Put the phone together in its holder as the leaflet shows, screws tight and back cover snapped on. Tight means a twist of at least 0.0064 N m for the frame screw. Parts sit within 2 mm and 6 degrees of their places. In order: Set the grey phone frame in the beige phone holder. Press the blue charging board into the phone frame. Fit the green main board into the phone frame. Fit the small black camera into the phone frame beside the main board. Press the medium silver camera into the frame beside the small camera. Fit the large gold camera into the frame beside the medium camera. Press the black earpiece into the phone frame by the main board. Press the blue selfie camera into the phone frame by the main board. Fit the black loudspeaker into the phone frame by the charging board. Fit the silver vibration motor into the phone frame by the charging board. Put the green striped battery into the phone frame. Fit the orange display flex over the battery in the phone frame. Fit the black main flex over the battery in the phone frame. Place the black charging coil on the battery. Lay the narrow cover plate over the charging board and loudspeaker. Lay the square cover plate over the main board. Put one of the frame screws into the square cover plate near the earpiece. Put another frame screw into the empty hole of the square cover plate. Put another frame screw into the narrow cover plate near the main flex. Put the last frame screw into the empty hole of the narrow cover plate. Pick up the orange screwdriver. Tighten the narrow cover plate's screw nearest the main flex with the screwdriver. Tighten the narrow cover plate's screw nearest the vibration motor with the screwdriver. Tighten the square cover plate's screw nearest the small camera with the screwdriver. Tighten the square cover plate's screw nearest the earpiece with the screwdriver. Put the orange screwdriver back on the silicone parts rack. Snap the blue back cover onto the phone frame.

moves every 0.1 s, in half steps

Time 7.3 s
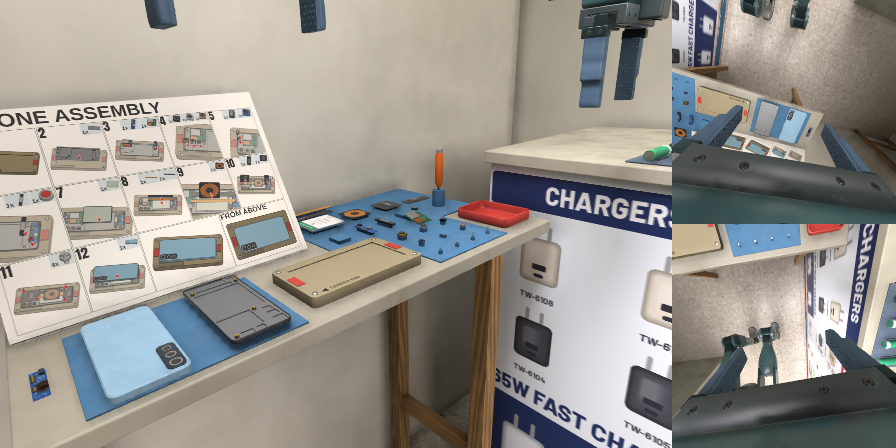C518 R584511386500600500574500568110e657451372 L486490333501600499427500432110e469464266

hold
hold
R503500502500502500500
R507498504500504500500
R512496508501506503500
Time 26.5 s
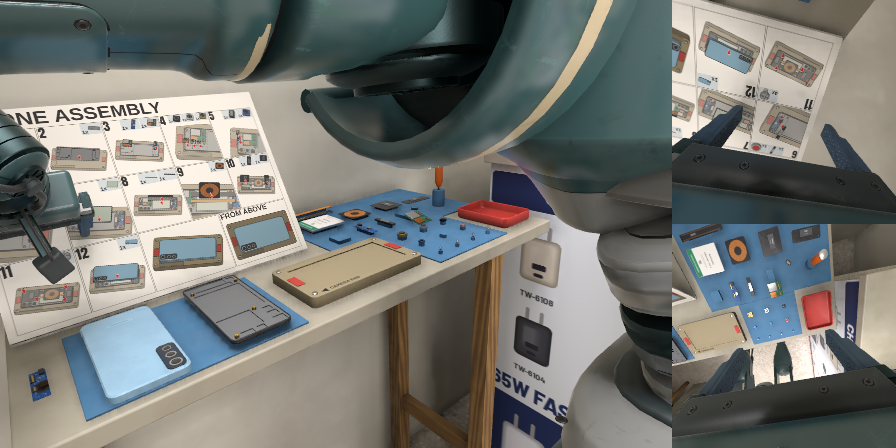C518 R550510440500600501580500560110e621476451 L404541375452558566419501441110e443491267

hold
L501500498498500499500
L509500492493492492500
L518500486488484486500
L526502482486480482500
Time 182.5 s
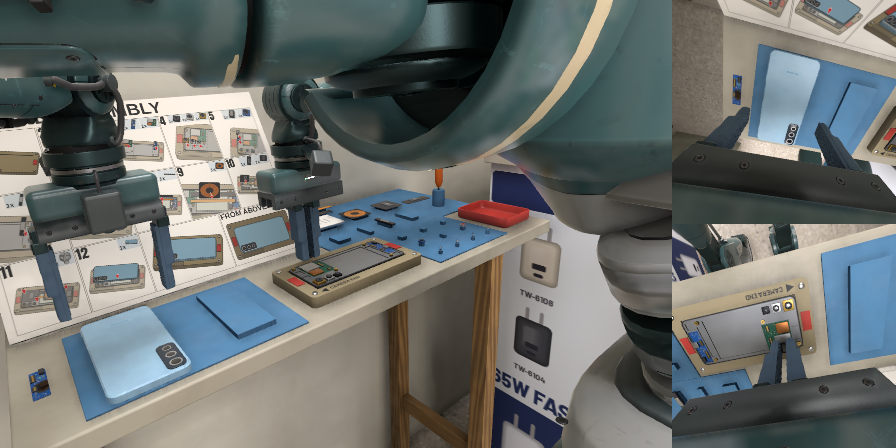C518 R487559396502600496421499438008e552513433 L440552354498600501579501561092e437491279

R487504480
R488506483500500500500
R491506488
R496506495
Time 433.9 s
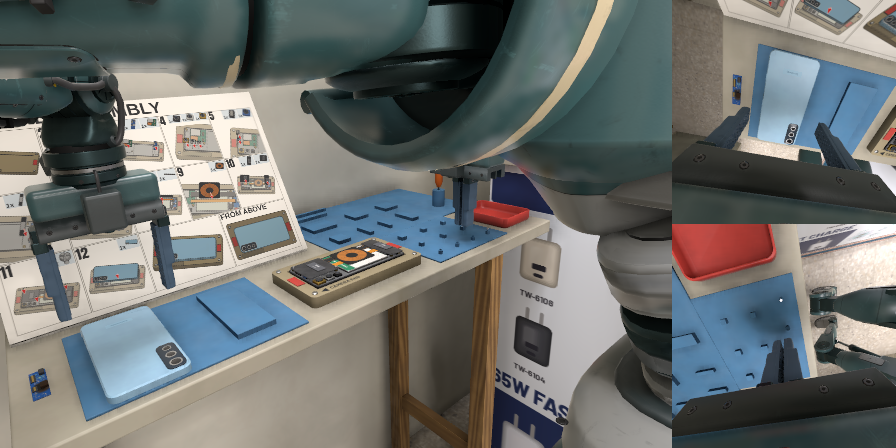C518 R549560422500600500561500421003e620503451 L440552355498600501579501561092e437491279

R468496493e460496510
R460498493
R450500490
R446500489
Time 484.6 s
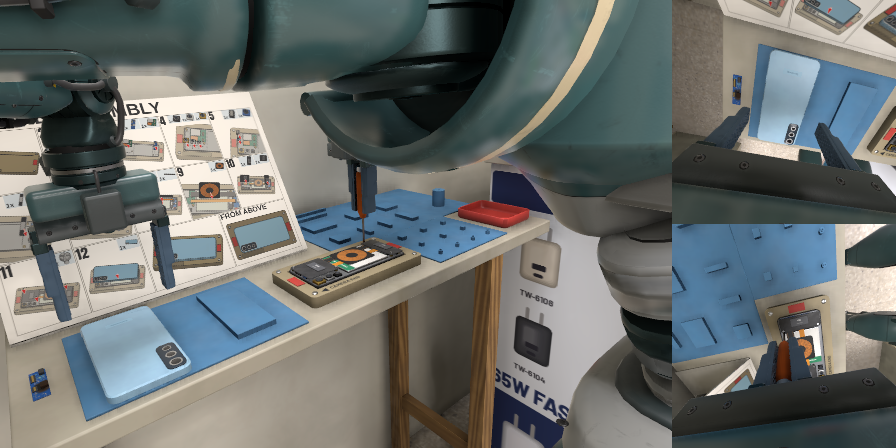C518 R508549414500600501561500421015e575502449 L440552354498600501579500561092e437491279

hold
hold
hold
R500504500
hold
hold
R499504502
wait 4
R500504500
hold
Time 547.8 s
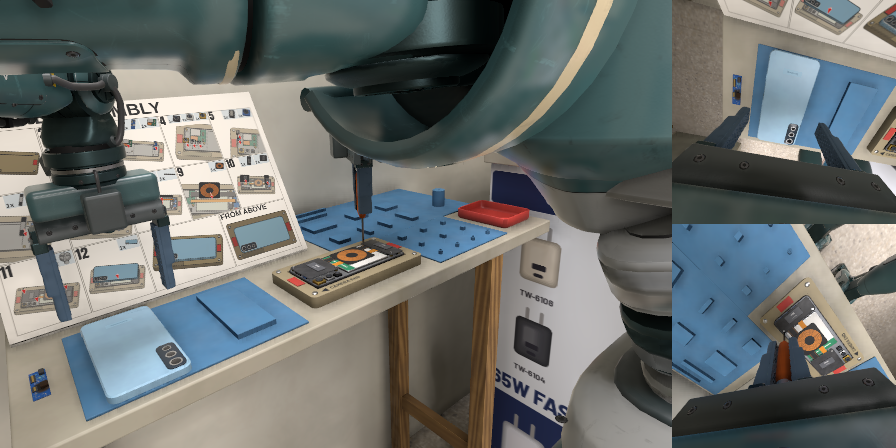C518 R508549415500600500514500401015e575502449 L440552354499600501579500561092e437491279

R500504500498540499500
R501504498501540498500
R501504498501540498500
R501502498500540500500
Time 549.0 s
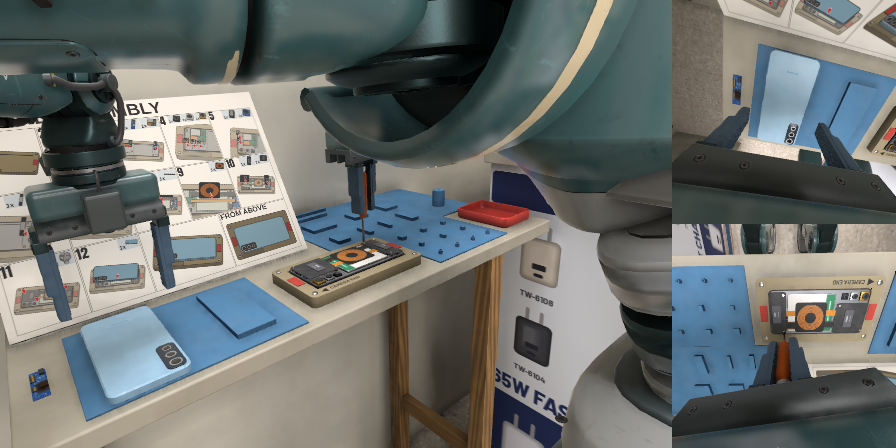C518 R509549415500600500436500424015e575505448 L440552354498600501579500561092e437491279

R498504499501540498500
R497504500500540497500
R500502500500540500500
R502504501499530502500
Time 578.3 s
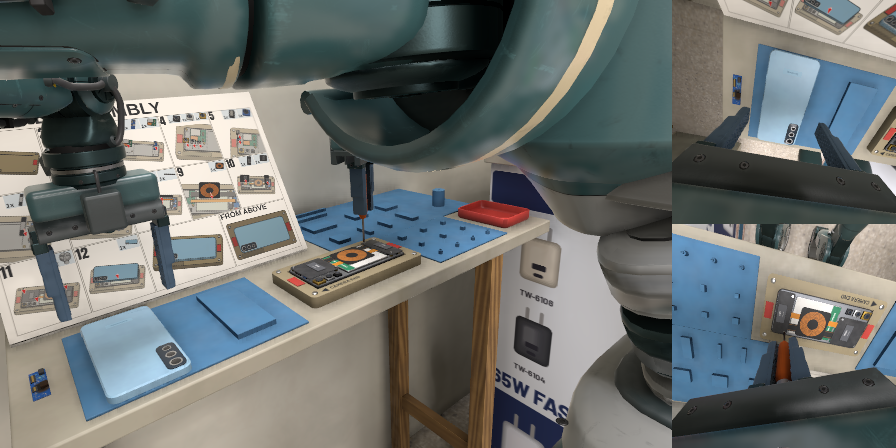C518 R508549415501600499455500411015e575503449 L440552354498600501579500561092e437491279

R497500500500540500500
R498502499502538501500
R498500499502538501500
R498500499502538501500
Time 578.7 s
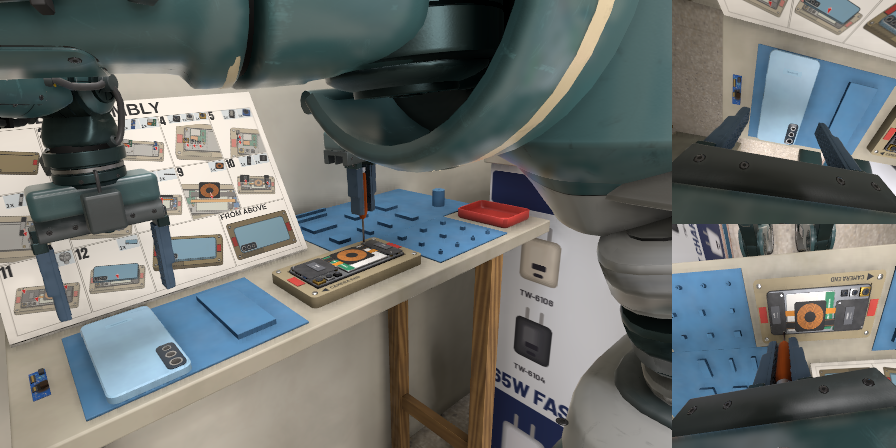C518 R509549415501600500429500430015e575504449 L440552355498600501579501561092e437491279

R500500500500538500500
R500502500500540500500
R499502502500540500500
R500502500502538501500
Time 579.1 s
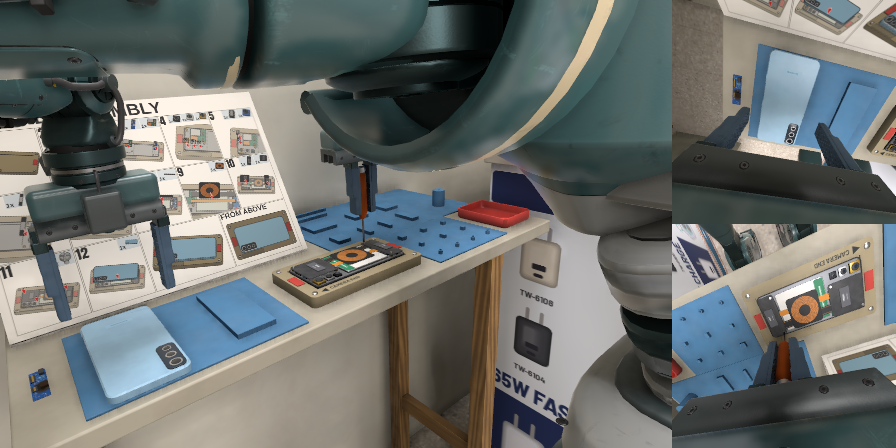C518 R509549415501600499412500453015e575504448 L440552354498600501579500561092e437491279

R500502500502538501500
R499500502500538500500
R499500502500538500500
R499502502500538500500
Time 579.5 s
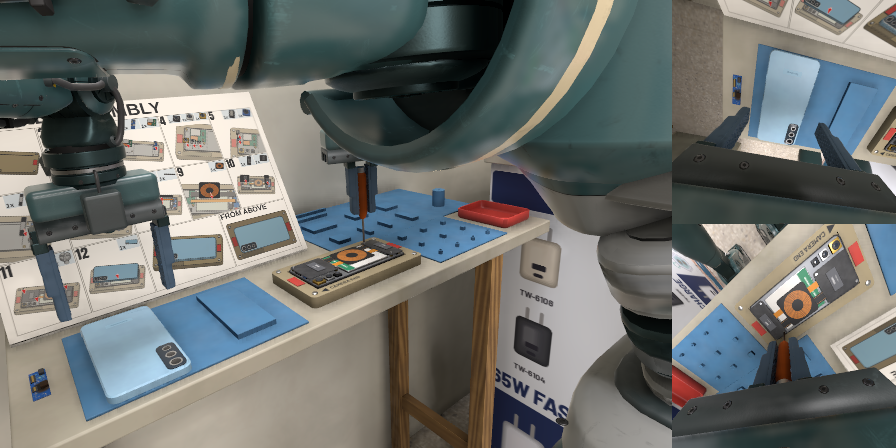C518 R509549415500600499402500480015e575505448 L440552354498600501579500561092e437491279

R500502500502538501500
R499500502500540500500
R499500502500538500500
R499502502500538500500
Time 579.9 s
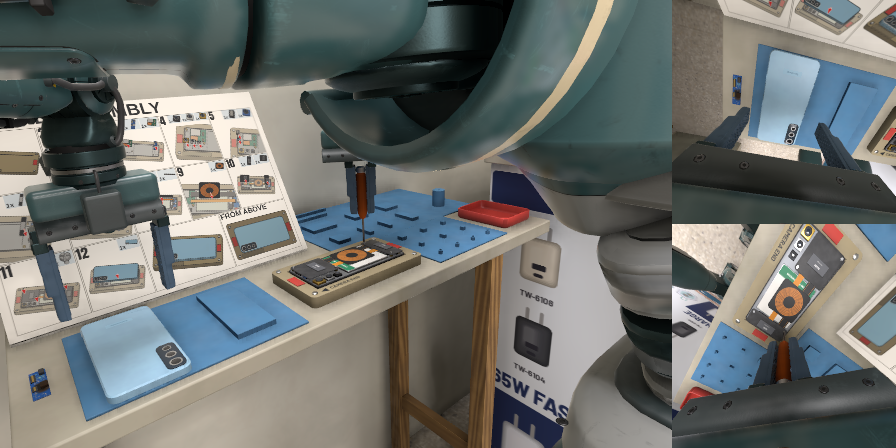C518 R510549415500600499400500508015e575506448 L440552354498600501579500561092e437491279

R498502499503538500500
R500500500503540500500
R499500502500538500500
R500502503499538502500
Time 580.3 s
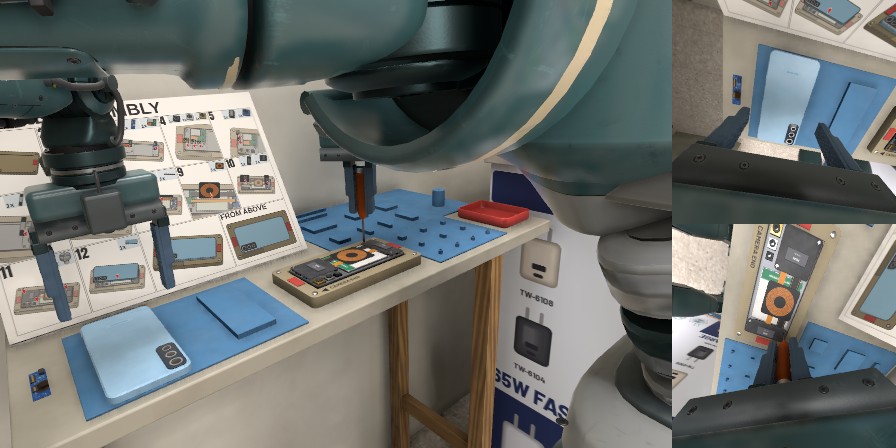C518 R510549414500600499407500536015e574507448 L440552355498600501579500561092e437491279

R499502502500540500500
R499502502500540500500
R499502502501538498500
R500500500502530501500
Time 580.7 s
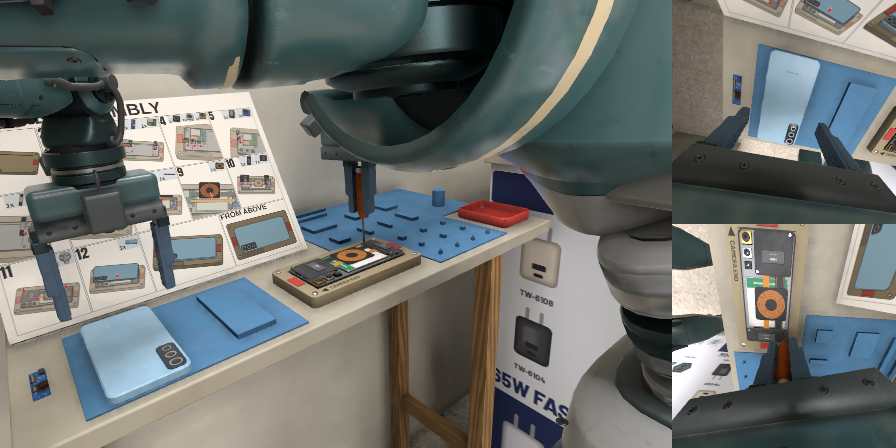C518 R510549414500600499421501561015e574509447 L440552354498600501579500561092e437491279

hold
R499500502500504500500
hold
hold
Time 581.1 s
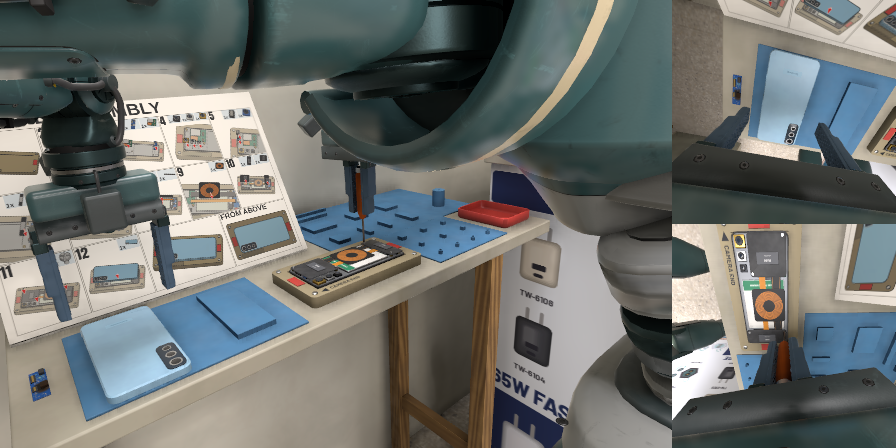C518 R510549414500600499423501564015e574509447 L440552355498600501579500561092e437491279

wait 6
R501498498
hold
R500496500
R500496500500492500500
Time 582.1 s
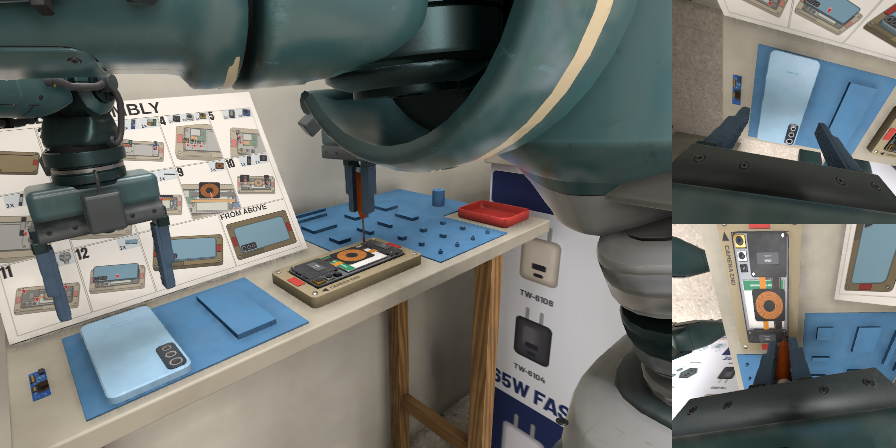C518 R510549414500600500423500564015e574509447 L440552355498600501579500561092e437491279

R501498498500456500500
R501500498500416500500
R500500500500396500500
R500500500500392500500
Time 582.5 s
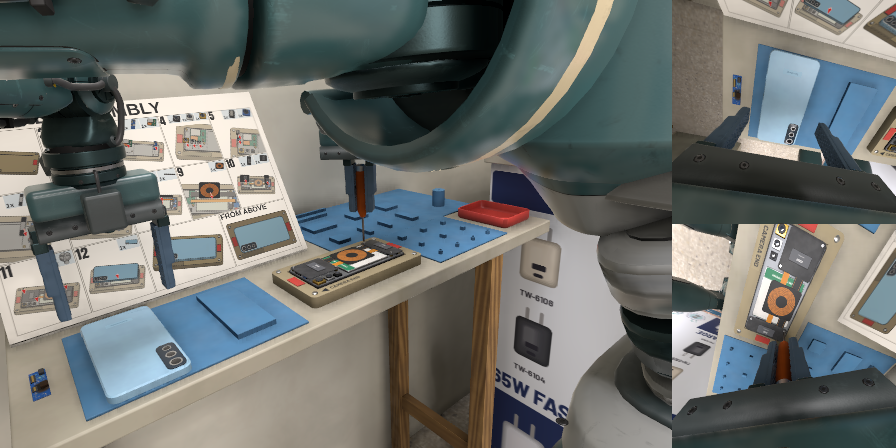C518 R509548414500600500402500519015e574507448 L440552355498600501579500561092e437491279

R502500501500392500500
R500500500500392500500
R497500500500392500500
R498500499500394500500
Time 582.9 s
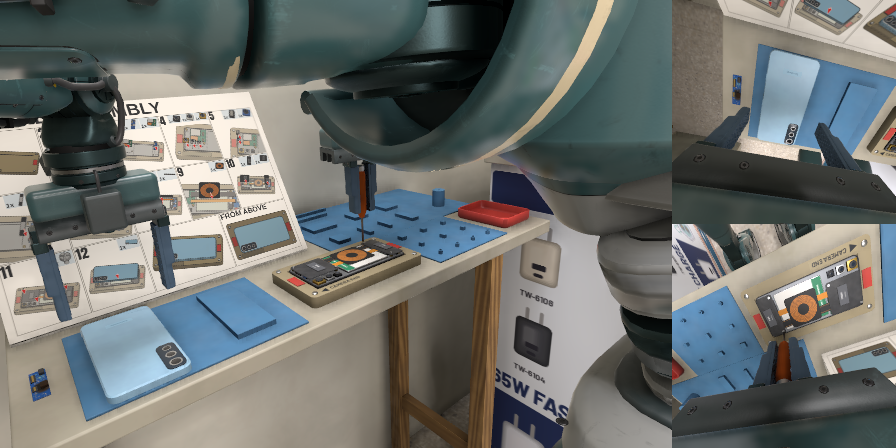C518 R508548415501600500417500444015e574504448 L440552355498600501579501561092e437491279

R500498500500392500500
R502500501500392500500
R500500500500392500500
R500500500500394500500
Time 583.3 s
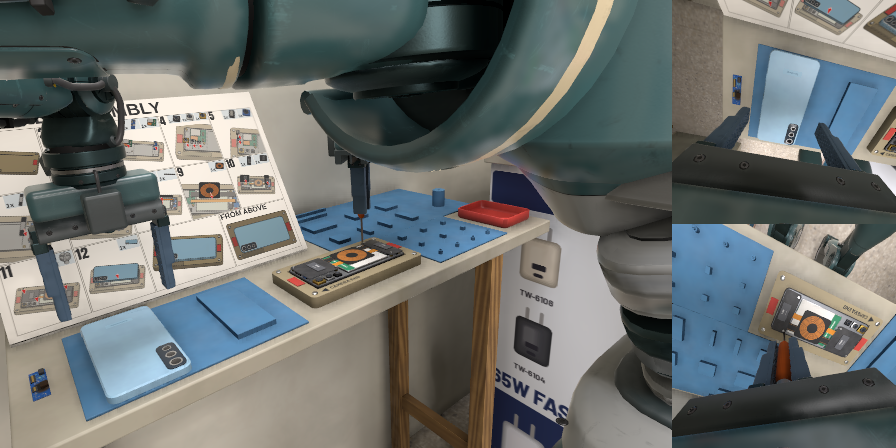C518 R508548415501600500473500404015e574502449 L440552355498600501579500561092e437491279

R500498500500392500500
R500500500500392500500
R501500498500394500500
R500500500498392499500
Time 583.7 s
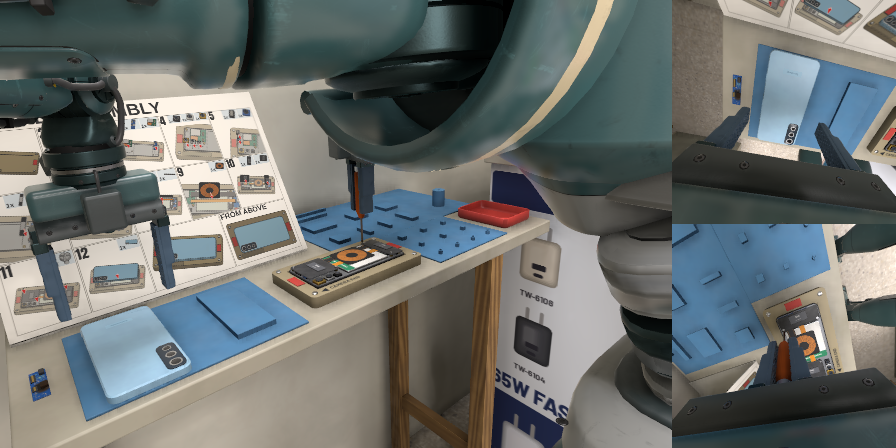C518 R507548414500600501549501413015e574500449 L440552355498600501579500561092e437491279

R500498500498392499500
R500500500500392500500
R500500500500392500500
R500500500500392500500
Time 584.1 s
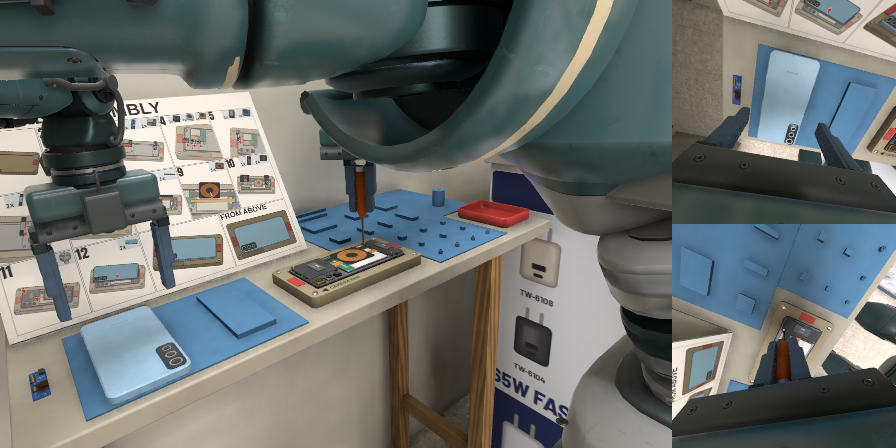C518 R508548413500600501599500483015e574498449 L440552355498600501579500561092e437491279

R498500499500392500500
R500500500500392500500
R501500498500392500500
R503500500500398500500
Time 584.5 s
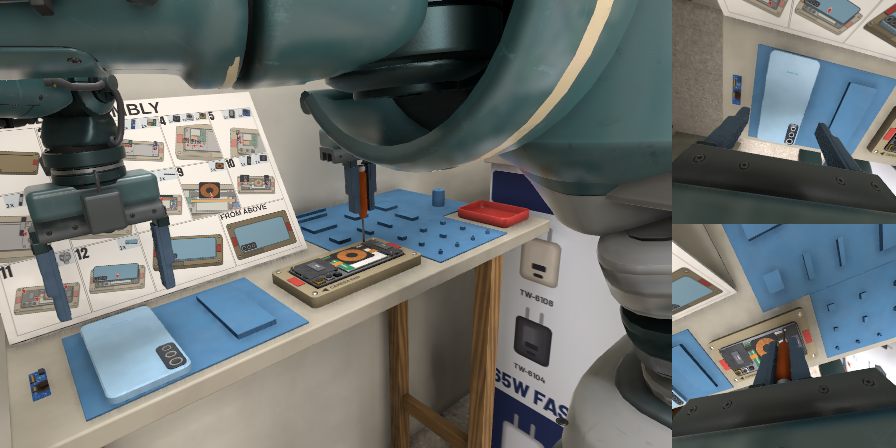C518 R508548412500600500582500558015e574497449 L440552355498600501579500561092e437491279

R500500503500434500500
R499502504
hold
R500502503500500500500
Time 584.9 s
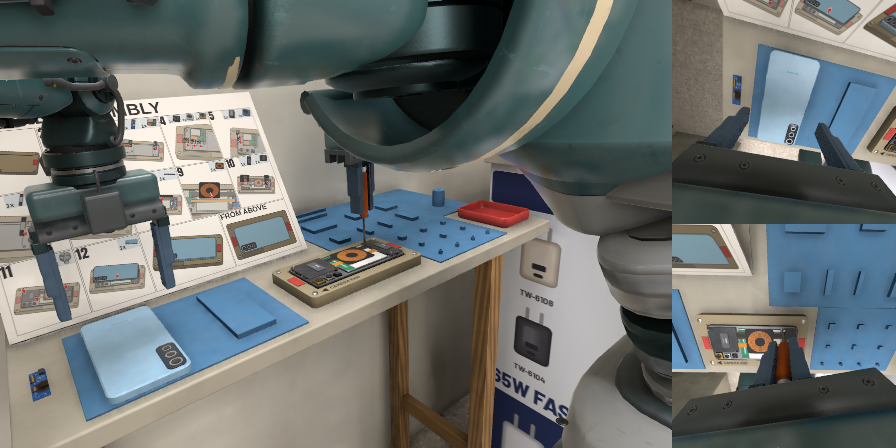C518 R509549413500600500562500579015e575497450 L440552355498600501579500561092e437491279

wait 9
R500502500
hold
hold
hold
hold
hold
hold
R498502499
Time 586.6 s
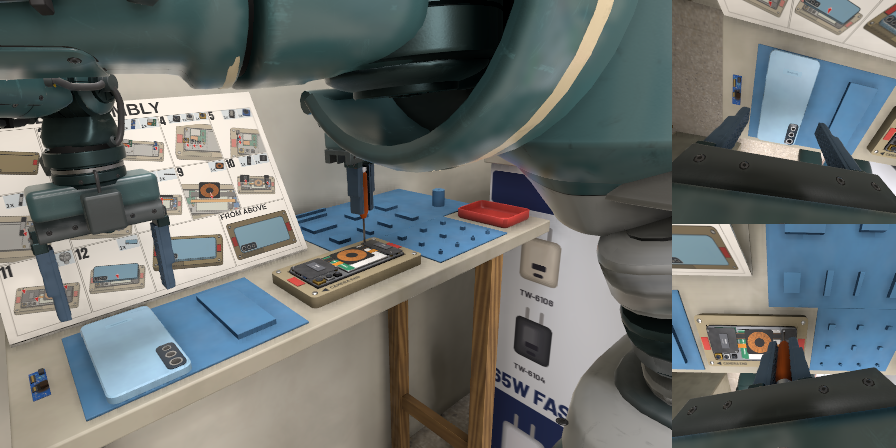C518 R509549413500600500562500579015e575497450 L440552355498600501579500561092e437491279

R500500500
hold
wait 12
R497502500
hold
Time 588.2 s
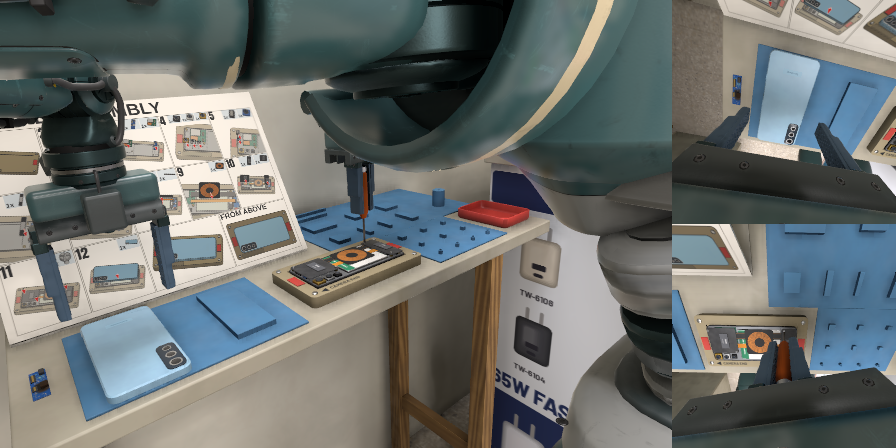C518 R509549413500600500562500579015e575497450 L440552355498600501579501561092e437491279

hold
hold
hold
R500500500
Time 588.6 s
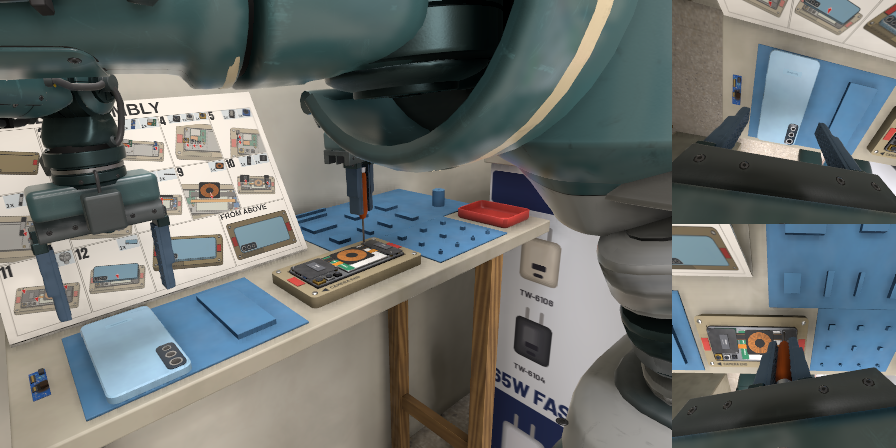C518 R509549413500600500562500579015e575497450 L440552355498600501579501561092e437491279

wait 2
R498500499
hold
R500502500
hold
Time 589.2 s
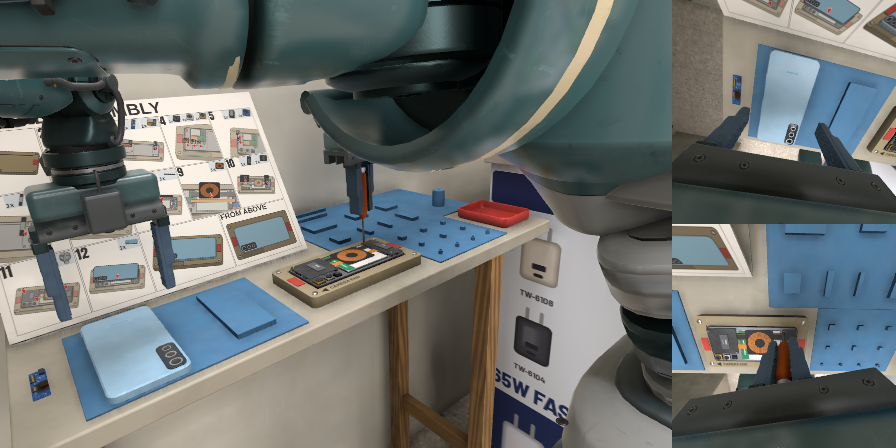C518 R509549413500600500562500579015e574497449 L440552355498600501579501561092e437491279

hold
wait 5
R499502502
hold
R497500500
